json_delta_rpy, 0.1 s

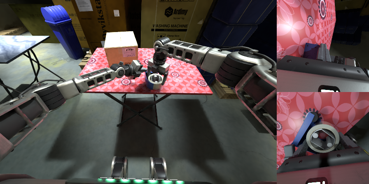R 570 -98 47, 1 0 -100, -64 -77 0, 97. L 634 -30 70, 60 -70 -40, 5 -46 89, 0. Camera 117 2 449, 65 1 -76, 2 -100 0

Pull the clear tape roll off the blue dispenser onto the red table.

{"right": {"position": {"x": 1.0, "y": 0.0, "z": 4.0}, "grip": 0.79}}
